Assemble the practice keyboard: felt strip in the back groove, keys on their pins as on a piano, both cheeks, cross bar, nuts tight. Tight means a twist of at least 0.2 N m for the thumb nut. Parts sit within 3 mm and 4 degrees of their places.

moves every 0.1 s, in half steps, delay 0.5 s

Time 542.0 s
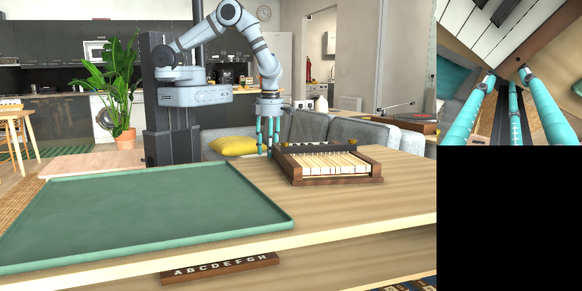C512 R545567539497600501499501400048e515445547

hold
hold
R521498487
R526500483497502494500
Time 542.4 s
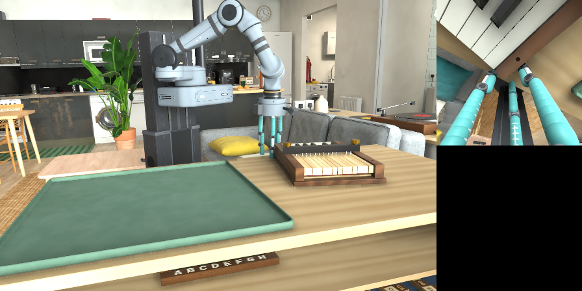C512 R546567538497600501499501400048e516445546

R535500480
R539500479498502496500
R539500479498504496500
R544500476496504493500
R544500476497504494500
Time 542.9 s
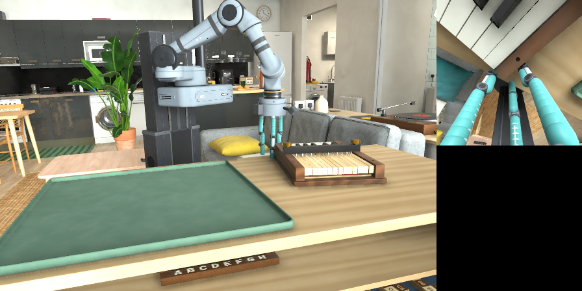C512 R547567538498600501498501400048e516446546

R544498476
R544498476496502493500
R539498479497504494500
R535500480
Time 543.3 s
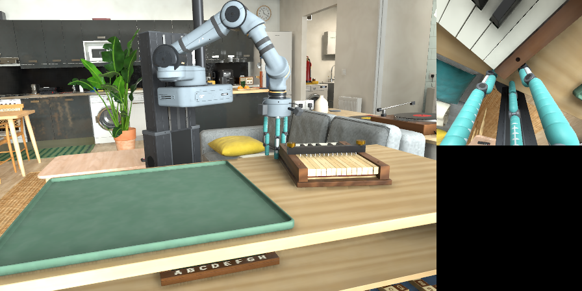C512 R552567536497600502495502400048e519447545

R536500479496502496500e507512493
R537500477496502496500
R537500477497502494500
R536500479498502496500
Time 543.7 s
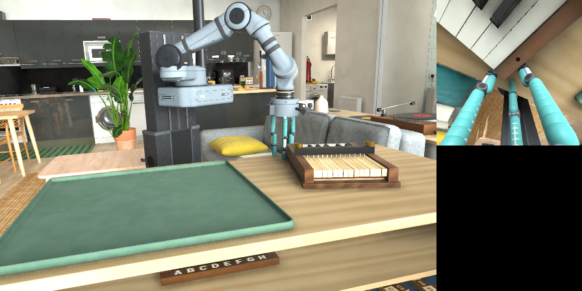C512 R557567533498600501492501400048e521449543

R537500480497504497500
R539500479
R540500474497502494500
R541498473497502494500
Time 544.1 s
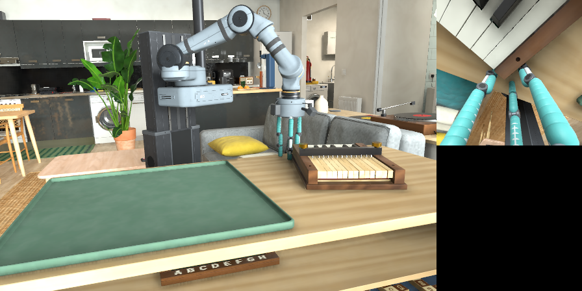C512 R563567531498600501488501401048e525452542

R539498473497502494500
R537498475496502493500
R534500475496502493500
R537502475497502494500
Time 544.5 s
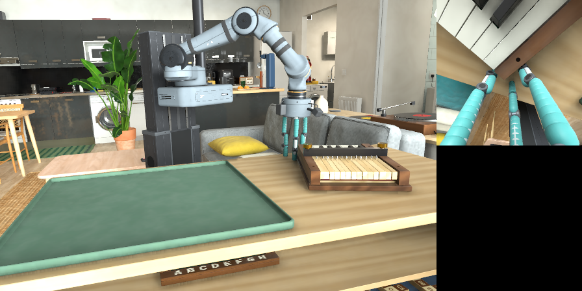C512 R567567530497600502484501401048e528454541

R536502476496502496500
R533502479497502497500
R535502478497502494500
R540502472497502494500
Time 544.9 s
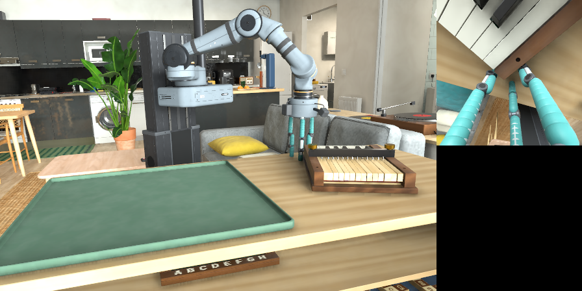C512 R572567527498600502481501402048e531456539

R537502472
R533502476497502497500
R528502479
R528500479496500496500
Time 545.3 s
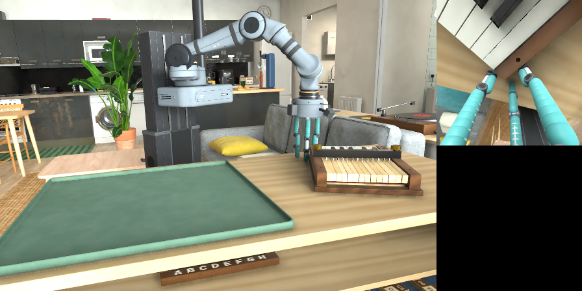C512 R577567525498600502478501402048e534458538

R526498478
hold
R515498484
hold
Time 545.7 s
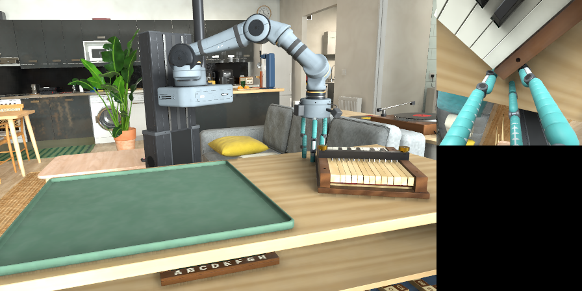C512 R581568523498600502475501403048e538460537

hold
hold
R505496494
R499494504
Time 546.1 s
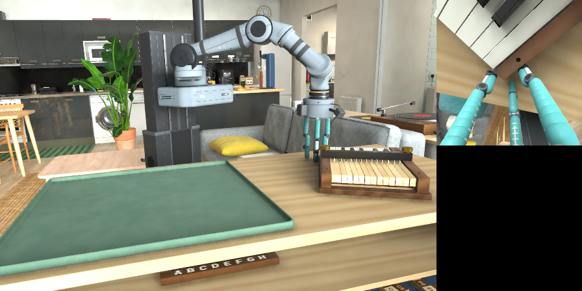C512 R583567522498600502474501403048e539461537

R486486517
R477478531499496499500
R481468523500490500500
R492462509500484500500
R497476500500488500500
hold
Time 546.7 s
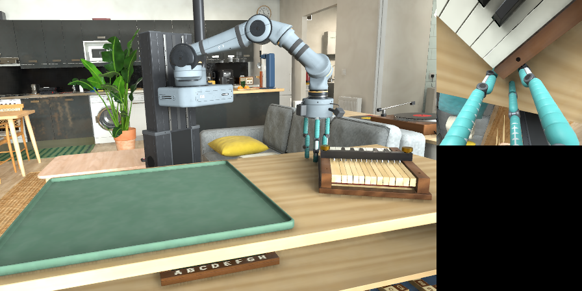C512 R583567522499600501475501403047e538459538

hold
hold
R500478500501492501540
R497456500501484501540
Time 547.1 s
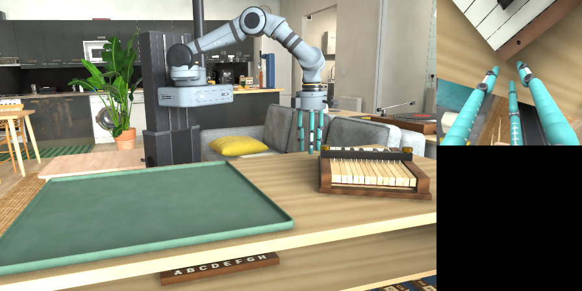C512 R579561527500600500482500402047e533452541

R499452499500478500540
R499462499497474500540
R501470496497470500540
R505474494497466500540e492492503
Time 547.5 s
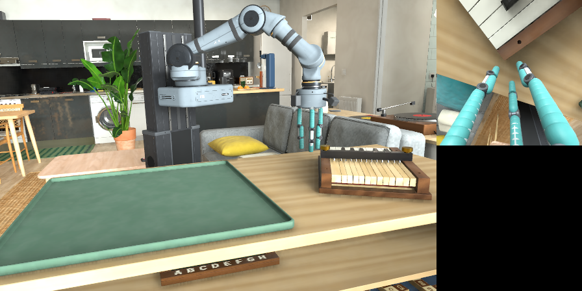C512 R579559527500600500484500401047e533451541

R505476491497464500540
R505478491497464500540
R505478494497464500534
R506476497497464500500
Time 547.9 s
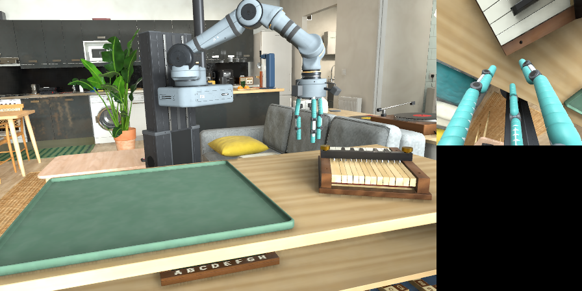C512 R579550527500600500500500400067e531446542

R503474494497464500500
R501474493497466500500
R503474494497466500500
R504474496497464500500
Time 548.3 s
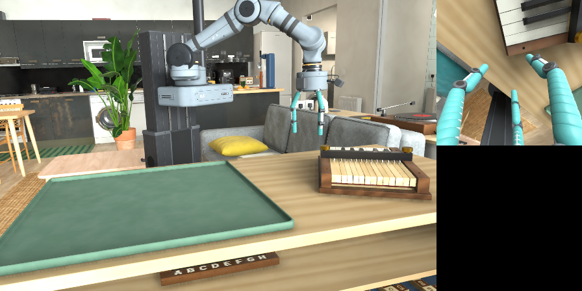C512 R580545525501600498526497404103e530443542

R504474493496464499500
R507476490496464499500
R507482490496464502500
R508486491496466502500
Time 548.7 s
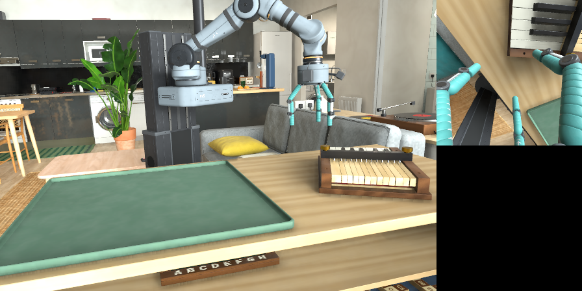C512 R581539524502600496552495415128e529440543

R510486493496466502500
R510484493494464503500
R510482493493464502500
R511484494494466500500
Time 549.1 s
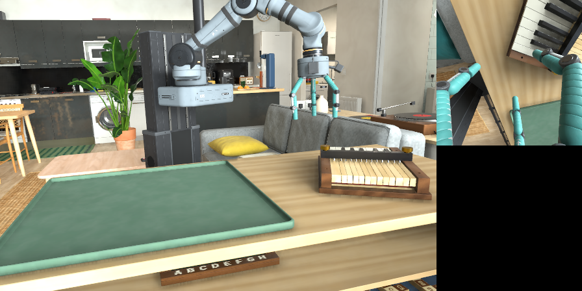C512 R582533522504600493576493435128e527436543

R508484494496466502500
R507484493494464503500
R507484493494464503500
R507484493496466502500
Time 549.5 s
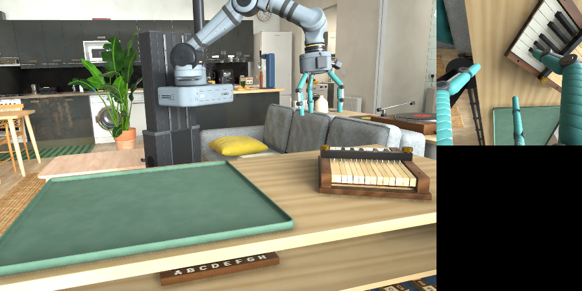C512 R583530520504600491589492455128e528435543

R508484491494466500500
R511484491494466500500
R511484494496468502500
R510486495496472502500
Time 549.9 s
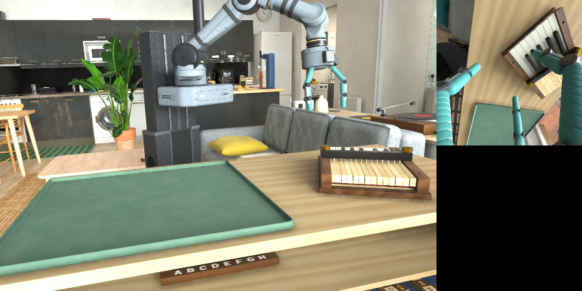C512 R586526519506599488599492485128e528433544

R506490497496478502500
R501492496497486500500
R500496497500494500500
R501500499500498500500
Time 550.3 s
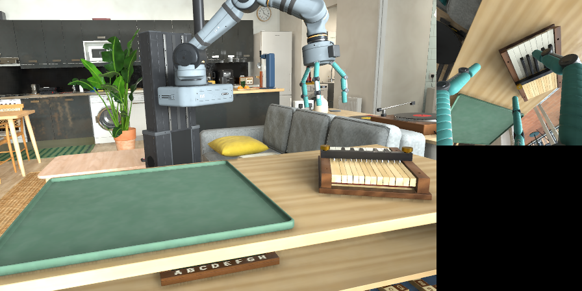C512 R587523517508599486599493509128e528432544

hold
hold
hold
hold
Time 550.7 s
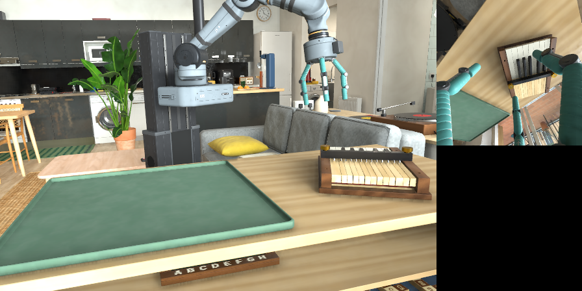C512 R589520516510598485596494527128e527431544

hold
hold
hold
hold
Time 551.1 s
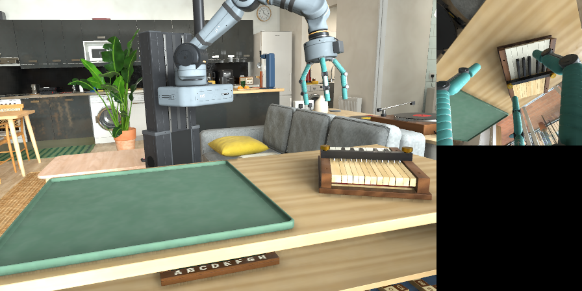C512 R589521516510598485596494527128e528431544

hold
hold
hold
hold
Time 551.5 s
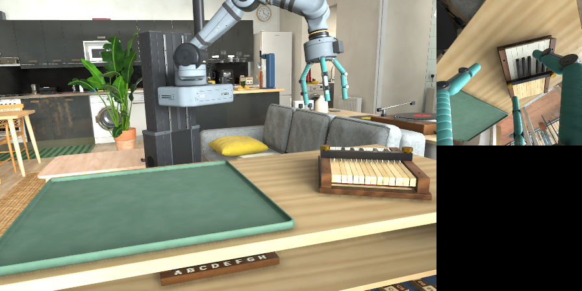C512 R589521516510598485596494527128e528431544

hold
hold
hold
hold
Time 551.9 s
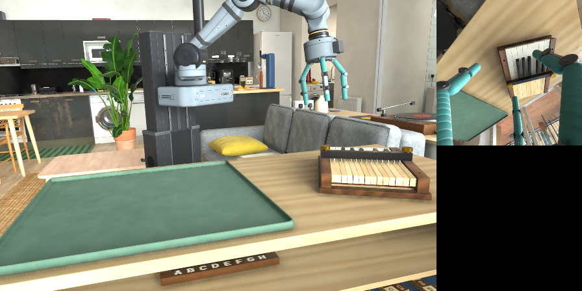C512 R589521516510598485596494527128e528431544

done
